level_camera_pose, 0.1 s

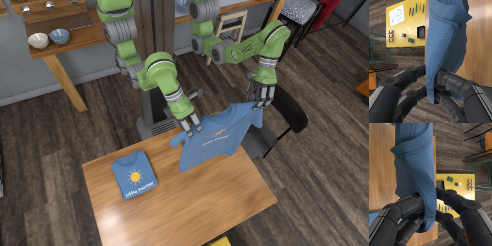R 70 654 351, 43 85 -31, 38 -48 -79, 0, tips 18 -3 146, 18 10 149, -18 7 148, -18 -8 148. L 323 654 471, -2 85 -53, -38 48 79, 0, tips 19 5 147, 18 -10 149, -18 -10 148, -18 5 147. Base. Camera 1205, 6 86 50, 100 -6 0
R517664338543585469538452421000t500500500i500500500m500500500r500500500 L581664368498585447462548579000t500500500i500500500m500500500r500500500 B500500500

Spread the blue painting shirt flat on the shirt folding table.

R519663336543584467538450422000t501528482i500457470m500459471r500541471 L583663367499584445463550578000t500471481i500543471m500540473r500462471
